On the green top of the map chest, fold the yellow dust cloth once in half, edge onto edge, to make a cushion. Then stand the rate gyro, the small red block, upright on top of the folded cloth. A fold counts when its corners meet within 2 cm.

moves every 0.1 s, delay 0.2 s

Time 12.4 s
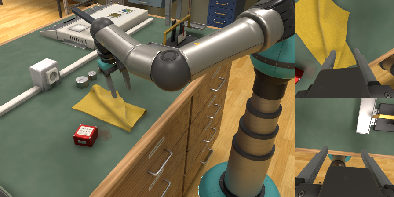C535 R522597516500600501551499586080e576549557 L477634456514598515583480553044e511577389

L494513539493517509500
L496520525496510506500
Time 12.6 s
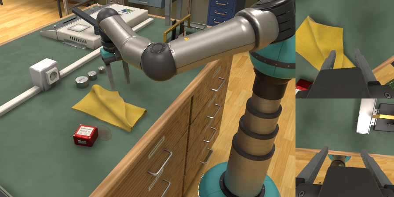C535 R522597516500600501551499586080e576549557 L475635468507600506592491537044e506579402

L497523512499504503500
L499521505500501501500
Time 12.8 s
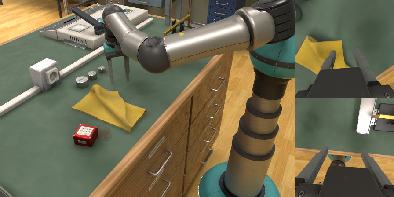C535 R522597516500600501551499586080e576549557 L474638475501600500596499527044e504580413

L500513501
hold
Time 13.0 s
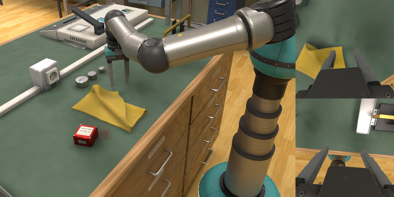C535 R522597516500600501551499586080e576549557 L473643477500600500597500525044e504582417

hold
hold
